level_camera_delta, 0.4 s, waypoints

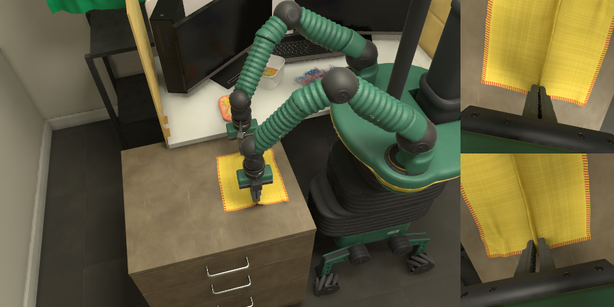R -40 1175 1004, 0 100 0, -99 0 -16, 9. L -4 1172 789, 0 100 0, 99 0 16, 2. Base. Camera 1176, -6 76 65, 100 8 0

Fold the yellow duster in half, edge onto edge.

R523432498500498500501 L525431502500499500501
